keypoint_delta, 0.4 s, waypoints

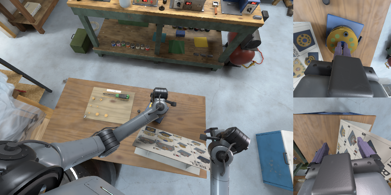R 330 713 39, 0 100 0, 5 0 -100, 94. L 69 816 265, 0 100 0, 47 0 88, 8. Base. Camera 912, 0 93 38, 100 0 0

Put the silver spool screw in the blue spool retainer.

R500500500 L499500499507500480493500520 B500500500
